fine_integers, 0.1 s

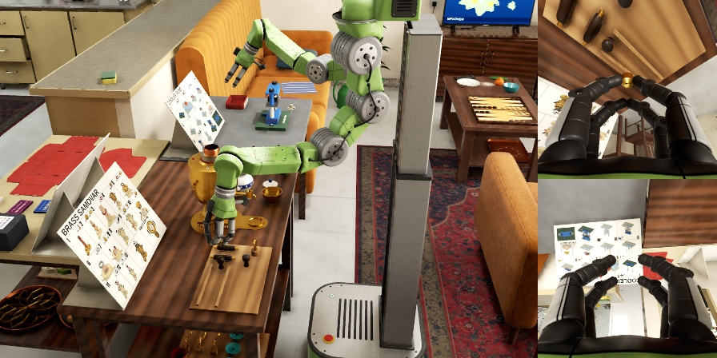R 609 -420 351, 52 -3 -85, 5 100 0, 30, tips 18 -23 147, 18 23 147, -18 23 147, -18 -23 146. L 485 430 151, 18 17 -97, -67 74 0, 13, tips 19 14 147, 18 -15 147, -18 -7 144, -18 6 144. Base. Camera 107 1730 1111, 14 -86 -49, -99 -15 -2
60851,-41994,35099,628,25942,-196,2962,1836,-2290,14661,1842,2272,14670,-1842,2331,14663,-1842,-2317,14646,48508,42972,15145,-10433,27152,1353,1253,1869,1388,14671,1842,-1465,14656,-1842,-675,14379,-1842,606,14365,0,0,0

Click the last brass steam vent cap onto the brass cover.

60837,-41982,35112,624,25937,-193,2950,1835,-2221,14668,1842,2289,14670,-1842,2395,14676,-1842,-2324,14641,50931,38608,18234,-8752,27746,1037,50,1867,577,14349,1842,-351,14227,-1842,-345,14223,-1842,259,14228,-2,23,2
